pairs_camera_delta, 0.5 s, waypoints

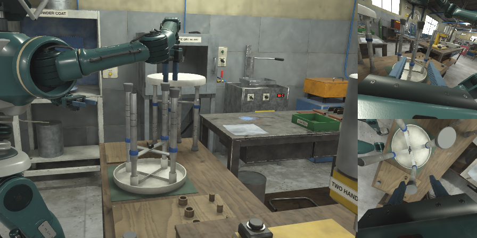R -34 -166 1302, -2 97 25, 50 -20 84, 62. L -427 -73 1512, 87 14 -48, -50 21 -84, 56. Base. Camera 607, 2 -97 -25

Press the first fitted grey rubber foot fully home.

R: position x=-27 y=-20 z=+104 rotation rx=+0.2 ry=+0.1 rz=-0.2 | L: position x=+0 y=+0 z=+0 | base forward=+0 left=+0 turn_left=+0.0
